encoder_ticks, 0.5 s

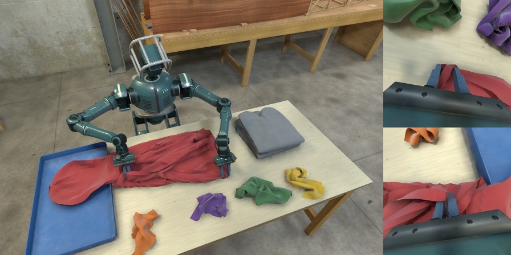R joints 93 59 -94 111 -118 67 57, 545 -262 852, 57 1 -82, 1 -100 0, 7. L joints 87 36 -87 64 -105 67 32, 676 269 819, 43 0 -90, 2 -100 1, 30. Torso joints 249. Base. Camera 1340 -149 1938, -68 22 -70, 30 95 0
3109,2724,976,3313,707,2813,2700,7,3035,2454,1054,2775,850,2812,2411,30,249,0,0,2048

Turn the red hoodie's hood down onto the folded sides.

3109,2722,975,3312,707,2815,2700,8,3033,2451,1051,2770,847,2813,2408,15,248,0,0,2048
